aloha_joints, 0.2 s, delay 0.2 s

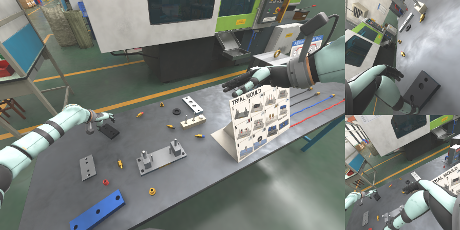R joints 67 74 -31 123 -102 72 -100, 428 -101 417, -18 86 -48, 92 -3 -40, 81, tips 13 -10 103, 18 89 104, 3 89 105. L joints 36 58 -31 73 83 -52 -11, 583 417 58, 12 17 -98, -87 49 -2, 70, tips 13 2 104, 18 -81 105, 4 -81 105. Torso joints 279. Base. Camera 125 10 611, 72 8 -69, 10 -99 -1
[0.632, 1.019, -0.537, 1.268, 1.455, -0.910, -0.200, 0.87, 0.013, 0.002, 0.104, 0.018, -0.081, 0.105, 0.004, -0.081, 0.105, 1.170, 1.291, -0.541, 2.140, -1.775, 1.253, -1.747, 1.00, 0.013, -0.010, 0.103, 0.018, 0.089, 0.104, 0.003, 0.089, 0.105, 0.279, 0.000, 0.000, 0.000]

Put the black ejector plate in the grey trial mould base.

[0.631, 0.985, -0.541, 1.211, 1.447, -0.878, -0.245, 0.87, 0.013, 0.002, 0.104, 0.018, -0.080, 0.105, 0.004, -0.081, 0.105, 1.171, 1.291, -0.541, 2.140, -1.775, 1.254, -1.748, 1.00, 0.013, -0.010, 0.103, 0.018, 0.089, 0.104, 0.003, 0.089, 0.105, 0.279, 0.000, 0.000, 0.000]
